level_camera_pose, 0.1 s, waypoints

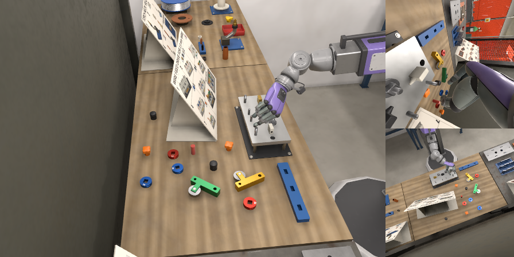R 183 700 819, -72 69 6, -7 1 -100, 15, tips 15 24 122, 15 71 123, 6 36 86, -9 32 78, -18 32 70. Base. Camera 834, -3 67 75, 100 5 0
R546675455428569506493501400015t500500500i500500500m500500500r500500500l500500500 B500500500

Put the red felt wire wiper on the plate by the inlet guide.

R540676453435574517470495405015t500500499
